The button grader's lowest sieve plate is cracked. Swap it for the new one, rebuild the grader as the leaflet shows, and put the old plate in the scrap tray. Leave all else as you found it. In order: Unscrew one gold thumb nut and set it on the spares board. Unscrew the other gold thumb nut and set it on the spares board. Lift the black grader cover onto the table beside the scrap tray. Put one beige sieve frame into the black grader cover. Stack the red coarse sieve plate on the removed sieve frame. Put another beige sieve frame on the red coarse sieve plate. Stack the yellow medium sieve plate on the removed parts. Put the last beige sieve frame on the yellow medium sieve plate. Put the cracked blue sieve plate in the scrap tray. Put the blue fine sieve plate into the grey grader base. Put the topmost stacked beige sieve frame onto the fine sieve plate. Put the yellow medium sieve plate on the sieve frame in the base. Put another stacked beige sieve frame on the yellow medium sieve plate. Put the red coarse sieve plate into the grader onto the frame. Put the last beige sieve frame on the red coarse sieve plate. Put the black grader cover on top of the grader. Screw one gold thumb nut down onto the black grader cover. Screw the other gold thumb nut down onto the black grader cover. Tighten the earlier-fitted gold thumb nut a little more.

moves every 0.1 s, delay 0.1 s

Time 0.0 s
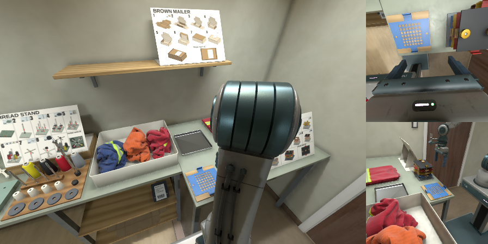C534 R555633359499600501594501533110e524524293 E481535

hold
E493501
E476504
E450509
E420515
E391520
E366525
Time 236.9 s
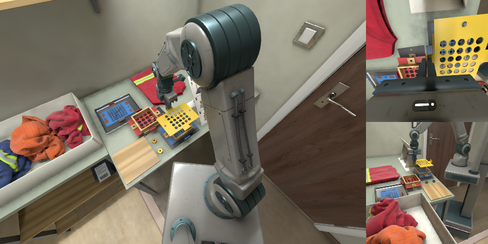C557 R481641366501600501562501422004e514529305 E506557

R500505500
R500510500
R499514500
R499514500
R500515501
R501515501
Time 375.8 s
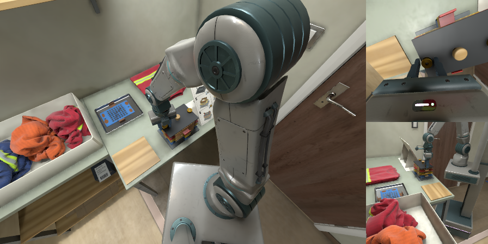C557 R479644338499600501587501549036e519522292 E506557

R500500500500442500500
R500499500500443500500
R500499499500443500500
R500499500500443500500
R500500500500443500500
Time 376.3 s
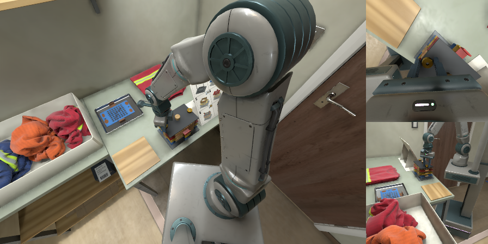C557 R479644338499600500502500600036e522522294 E506557

R500500501500443500500
R501500500500443500500
R501500501500443500500e505501504
R500500500500443500500
R499500500500443500500
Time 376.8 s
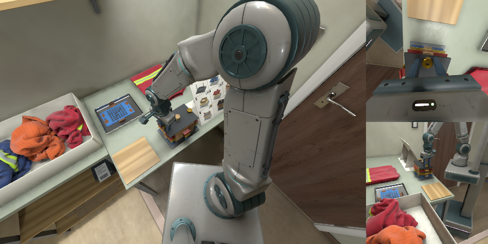C557 R478644338500600499416501554036e525522298 E506557

R500500500500443500500
R500500500500443500500
R500500500500443500500
R500500500500455500500
R501501500500477501500
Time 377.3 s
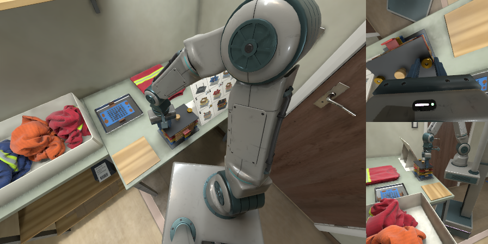C557 R477644338501600499410501456036e529523302 E506557

hold
R500500500
R500499500500500500500
hold
R500500500
R500500500500500500496
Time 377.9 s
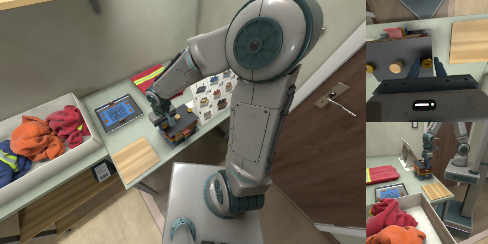C557 R477644338501600500421500439036e531524302 E506557

hold
R500500500500500500496
hold
R500500500500500500496
hold
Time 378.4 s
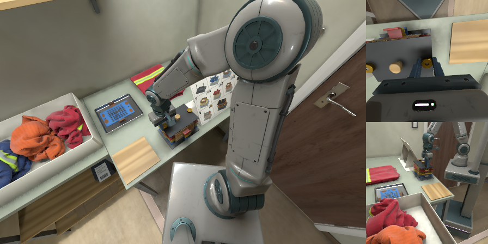C557 R477644338501600500421500439027e531524303 E506557

R500500500500500500496
hold
R500500500500505500500
R500501500500513500500
R500501500500525500500
R499501500500539500500
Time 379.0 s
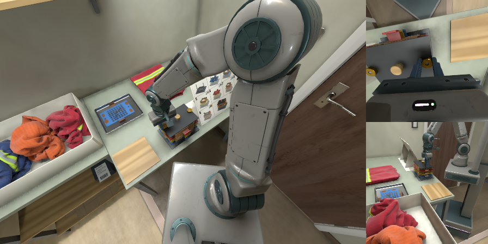C557 R477644338501600499414500449027e530524302 E506557

R499501500500549500500
R499501500499553500500
R499501500499553500500
R499501500500553500500
R499500500500553500500
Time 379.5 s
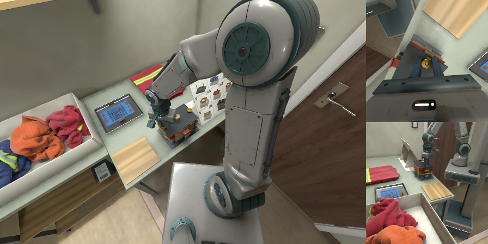C557 R478644338500600498406500533027e527523299 E506557

R499500500500553500500
R499499500500553500500
R499499500500553500500
R499499500500553500500
R499499500500553500500
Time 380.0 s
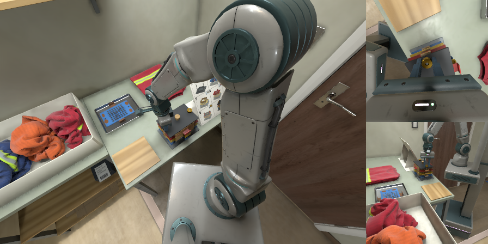C557 R478644339499600499472501596027e523522296 E506557

R499499500500553500500
R499500500500552500500
R499500500500552500500e491499493
R499500500500553500500
R499500500500553500500
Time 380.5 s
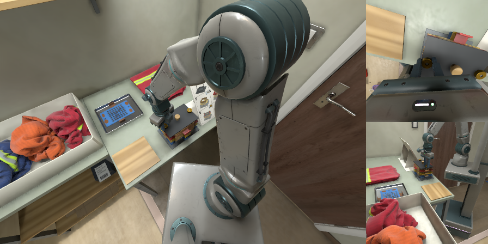C557 R479644338499600500561501580026e520522293 E506557

R499500500500553500500
R499500500500553500506
R499500500500553500500
R499500501500553500500
R499500501500553500500
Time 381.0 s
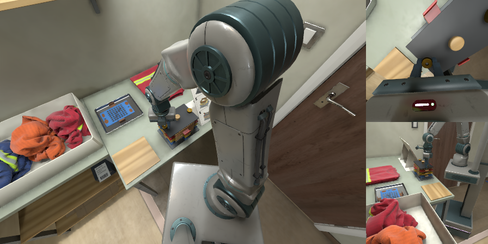C557 R479644337499600501600501497026e516522291 E506557

R499500501500541500500
R499500501500521500506
hold
hold
R499500501500508500500
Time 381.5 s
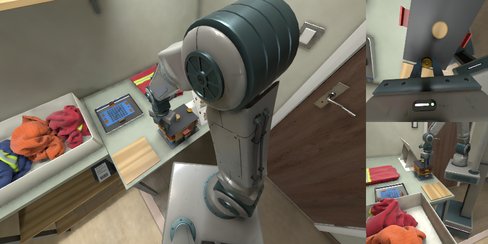C557 R479644337500600501588500452026e515522289 E506557

R500500501500518500500
R500500501500533500500
R500500501500544500500
R500500500500550500500
R501500500500552499500
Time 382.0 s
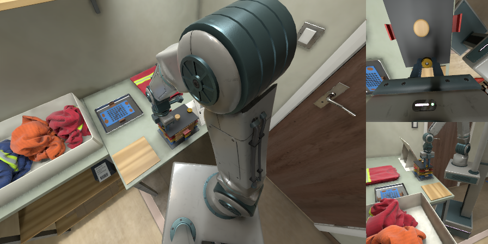C557 R478644337500600501553501415026e514522288 E506557

R501500500500552499500
R501500500500552500500
R501500499500552500500
R501500499500552500500e489502491
R501500499500552500500
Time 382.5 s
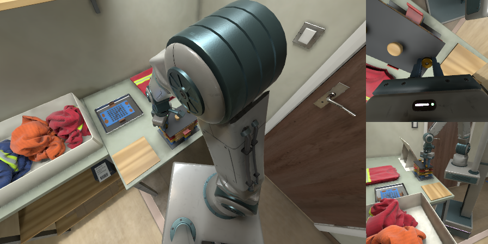C557 R478644337501600500463501407026e510523285 E506557

R501500499500548500500
R500500499499531500500
R500500499499512500500
hold
R500500499500500500500
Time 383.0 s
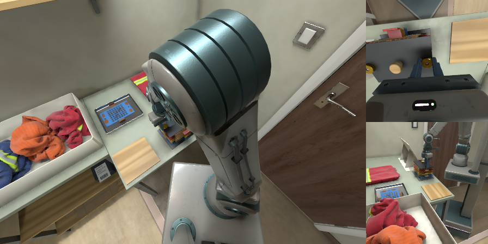C557 R477645338501600499420500440026e506524282 E506557

hold
hold
R500500499500500500515
R500500499500500500510
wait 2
R500500500500499500500
R500500500500492500500
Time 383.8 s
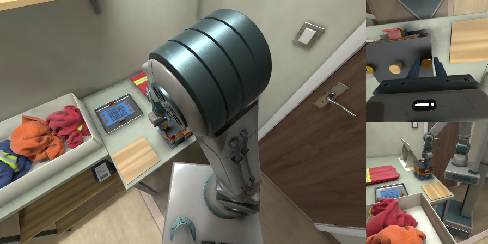C557 R477644338501600500420501440036e506524282 E506557

R499500500500482500500
R499500500500465500500
R500500500500451500500
R501500500500444500500
R501500501500443500500
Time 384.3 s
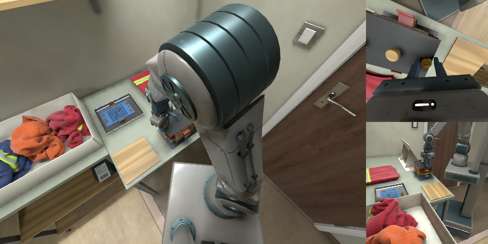C557 R477644337501600500464501407036e508523284 E506557

R501500501500443500500e506500505
R500500500500443500500
R499500499500443500500
R501500500500443500500
R501501500500443500500
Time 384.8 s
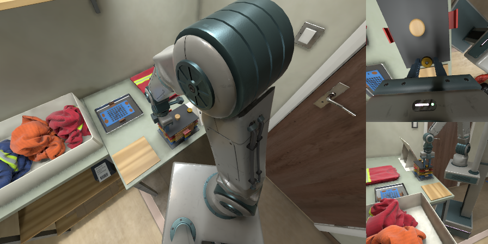C557 R478644337501600501561501421036e512522287 E506557

R500501500500443500500
R500501501500443500500
R502501502500443500500
R502501502500443500500
R501501501500442500500
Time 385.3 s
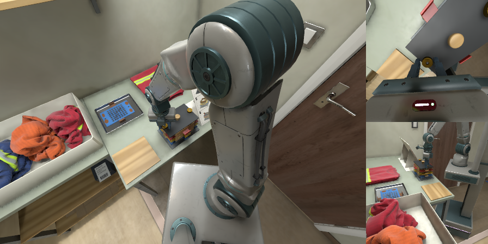C557 R479644337499600501599501510036e516522290 E506557

R500501501500442500500
R500501500500443500500
R499501501500443500500
R498501501500442501500
R500501499500442500500
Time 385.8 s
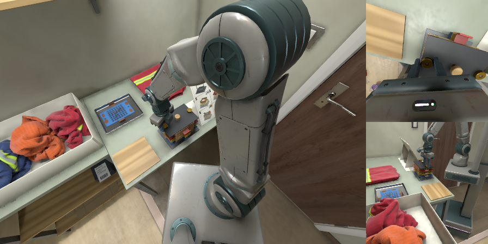C557 R479644338499600500552501586036e520522293 E506557

R500501499500443500500
R499501499500443500500e503500504
R501501500500443500500
R500501500500442500500
R500501501500442500500
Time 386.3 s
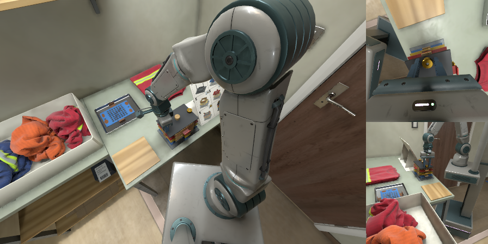C557 R478645338499600499445500583036e522522296 E506557

R501500501500443500500
R501500500500443500500
R500501500500443500500
R501501500500443500500
R500501499500443500500
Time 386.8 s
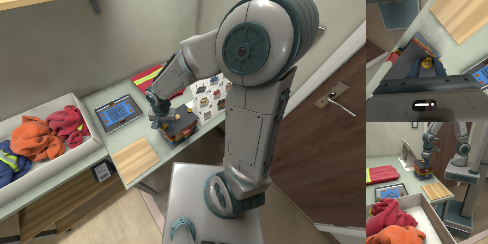C557 R477644338501600499400501496036e527523299 E506557

R500501498499446500500
R500501498499465500500
R500501500500486500500
hold
hold
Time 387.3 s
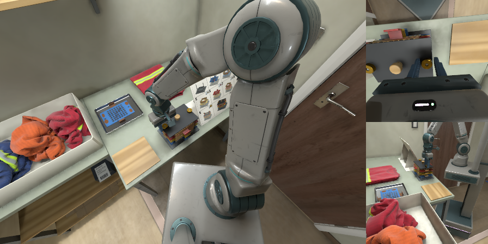C557 R477645337502600500421501438036e530524303 E506557

R499501501500501501495
hold
R499501500500501500495
hold
R500501500500500500495
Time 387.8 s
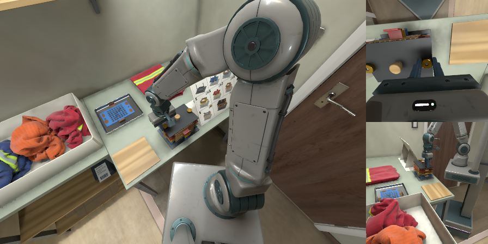C557 R477645337502600500421501439027e530524302 E506557

hold
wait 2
R499501500500502500495
R499501499500509500500
R499501499500519500500e494499495
R499502499500536500500
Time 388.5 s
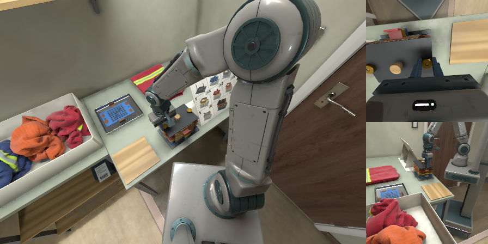C557 R477645337502600500419501442026e530524302 E506557

R499501499500550500500
R499501499500557500500
R499501500500559500500
R499501500500560500500
R499501501500560500500
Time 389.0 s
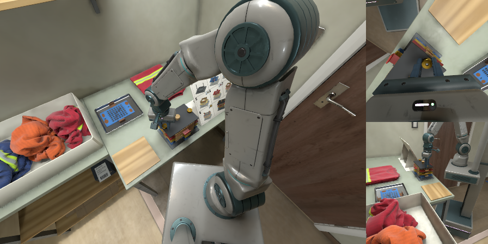C557 R477644338501600499402501519026e526523299 E506557

R499501501500559500500
R499501501500555500500
R499501501500537500500
hold
hold
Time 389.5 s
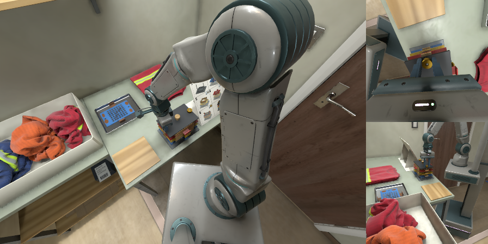C557 R478644339499600499455501590026e523522296 E506557

hold
R499502501500509500500
R499502501500519500500
R499502501500530500500
R499501501500538500500
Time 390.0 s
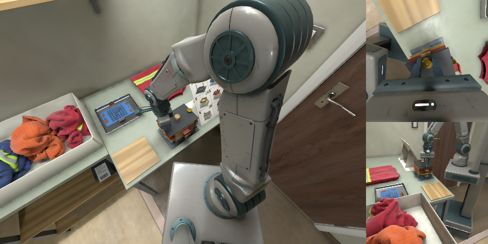C557 R478644339499600499465501593026e522522296 E506557

R499501502500542500500
R499501502500540500500
R499501501500526500500
R499501501500511500500
R499501501500503500500
